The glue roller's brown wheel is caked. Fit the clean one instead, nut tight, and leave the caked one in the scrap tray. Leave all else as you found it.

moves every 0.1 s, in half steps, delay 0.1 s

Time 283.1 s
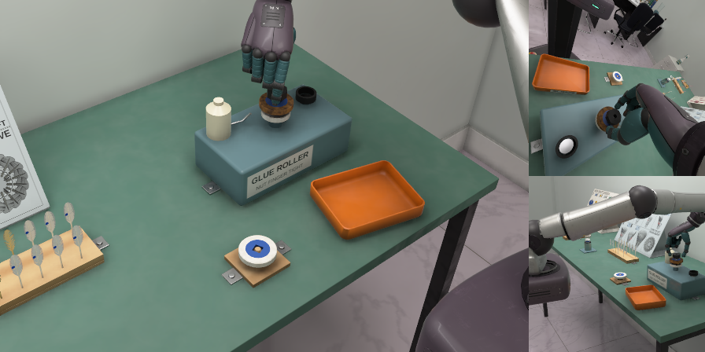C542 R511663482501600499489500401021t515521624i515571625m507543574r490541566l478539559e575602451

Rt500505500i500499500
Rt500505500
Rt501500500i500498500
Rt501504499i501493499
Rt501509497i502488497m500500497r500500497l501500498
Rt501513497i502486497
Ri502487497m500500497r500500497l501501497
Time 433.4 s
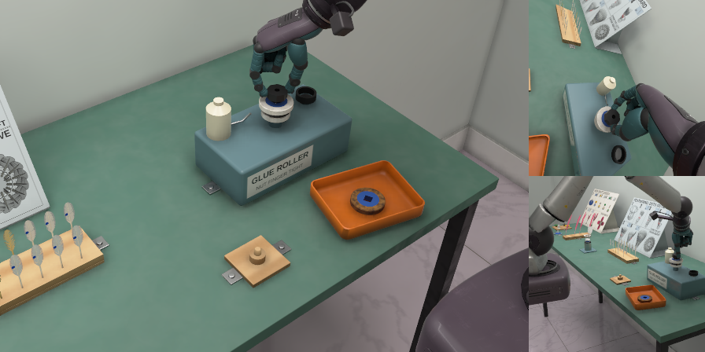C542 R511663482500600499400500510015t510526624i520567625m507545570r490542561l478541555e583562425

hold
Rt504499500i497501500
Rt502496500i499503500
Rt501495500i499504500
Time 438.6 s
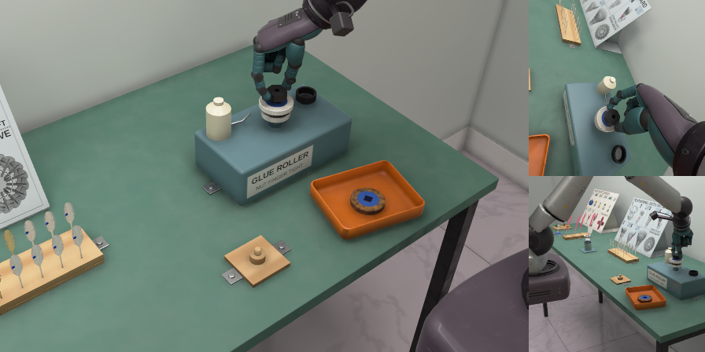C542 R511663482500600499400500510006t500533625i532562626m507545570r490542561l478541555e583562426

Rt512507499i492489496
Rt513508498i492489495
Rt513509497i491489495
Rt514510497i491488495
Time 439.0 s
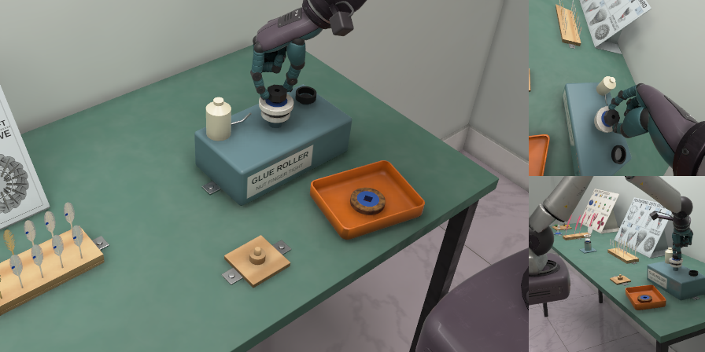C542 R511663482500600499400500509011t505529625i526565626m507545570r490542561l478541555e583562426

Rt514512496i492487495
Rt513513496i494486496
hold
Rt505499500i497500500
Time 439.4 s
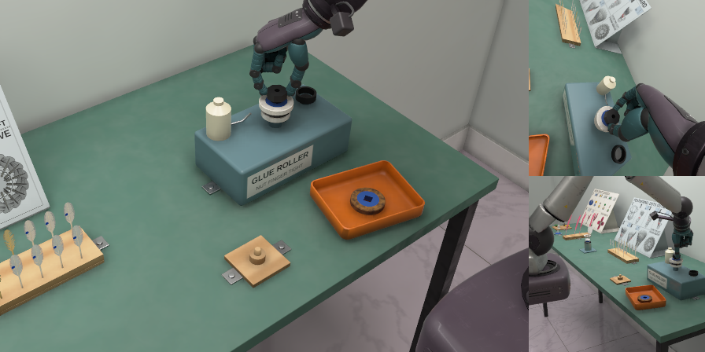C542 R511663482500600499400500510016t515526625i516568626m507545570r490542561l478541555e583562426

Rt503496500i499503500
Rt502495500i499504500
Rt497497499i503503499
Rt488500500i510500500
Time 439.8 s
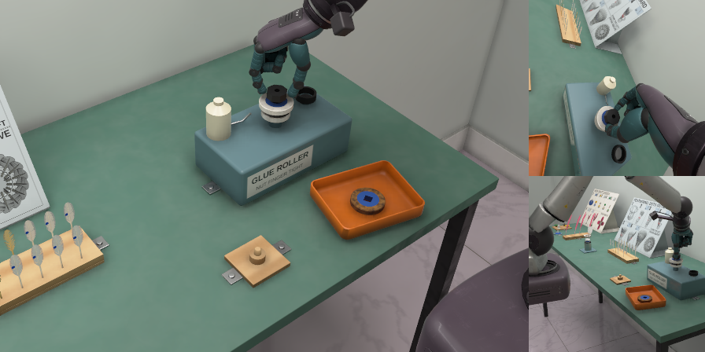C542 R511663482500600499400500509022t517521625i515571625m507545570r490542561l478541555e583562426

Rt482505500i516495500
Rt482509500i516492500
Rt491510500i509491499
Rt502512499i499489498
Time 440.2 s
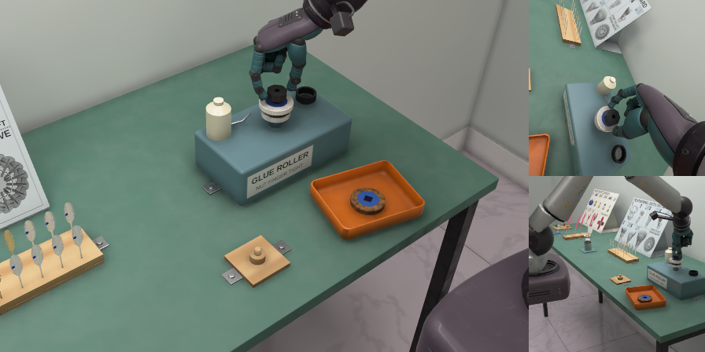C542 R511663482500600499400500509012t496528625i533564625m507545570r490542561l478541555e583562425

Rt510514499i493486497
Rt511513498i492486496
Rt512507500i493489497
Rt512507499i492489496
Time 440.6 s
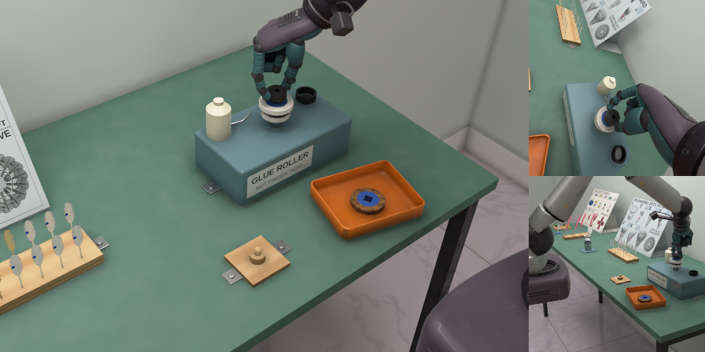C542 R511663482500600499400500510005t500533624i532561625m507545570r490542561l478541555e583562426

Rt513507499i491489496
Rt514508498i491489496
Rt514509497i491489495
Rt514511496i492488495
